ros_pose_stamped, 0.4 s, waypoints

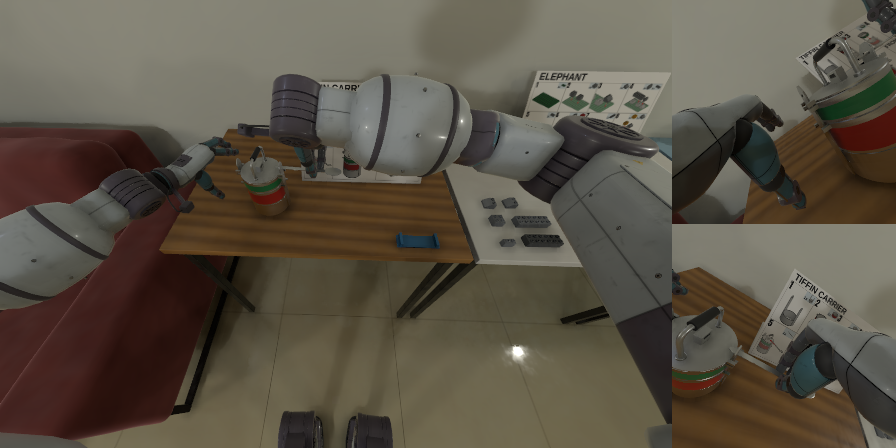R 694 87 167, 7 -1 -100, 99 -10 7, 5, tips 21 44 154, 30 69 155, 6 71 155. L 745 370 94, 55 -16 -82, -79 22 -57, 119, tips 22 14 151, 29 -128 154, 5 -130 155. Base. Head 3 54. Camera 226 4 560, 59 3 -81, 5 -100 0
right_pose: {position: {x: 0.6942, y: 0.0867, z: 0.1666}, orientation: {x: 0.742, y: 0.669, z: 0.022, w: 0.027}}
right_gripper: {position: 0.0051}
right_thumb: {thumb_x: 0.0210, thumb_y: 0.0444, thumb_z: 0.1536}
right_index: {index_x: 0.0299, index_y: 0.0693, index_z: 0.1551}
right_middle: {middle_x: 0.0058, middle_y: 0.0705, middle_z: 0.1546}
left_pose: {position: {x: 0.7447, y: 0.3698, z: 0.0937}, orientation: {x: -0.576, y: 0.760, z: -0.242, w: 0.180}}
left_gripper: {position: 0.1190}
left_thumb: {thumb_x: 0.0216, thumb_y: 0.0142, thumb_z: 0.1513}
left_index: {index_x: 0.0295, index_y: -0.1283, index_z: 0.1540}
left_middle: {middle_x: 0.0053, middle_y: -0.1304, middle_z: 0.1546}
base: {forward: 0.0000, left: 0.0000, turn_left: 0.000}
head: {pan: 0.051, tilt: 0.942}

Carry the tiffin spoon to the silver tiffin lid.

right_pose: {position: {x: 0.6948, y: 0.1004, z: 0.1673}, orientation: {x: 0.742, y: 0.669, z: 0.022, w: 0.027}}
right_gripper: {position: 0.0000}
right_thumb: {thumb_x: 0.0227, thumb_y: 0.0584, thumb_z: 0.1496}
right_index: {index_x: 0.0291, index_y: 0.0594, index_z: 0.1518}
right_middle: {middle_x: 0.0060, middle_y: 0.0666, middle_z: 0.1528}
left_pose: {position: {x: 0.7447, y: 0.3699, z: 0.0937}, orientation: {x: -0.576, y: 0.760, z: -0.242, w: 0.180}}
left_thumb: {thumb_x: 0.0216, thumb_y: 0.0139, thumb_z: 0.1514}
left_index: {index_x: 0.0295, index_y: -0.1302, index_z: 0.1540}
left_middle: {middle_x: 0.0054, middle_y: -0.1306, middle_z: 0.1546}
base: {forward: 0.0001, left: 0.0000, turn_left: 0.000}
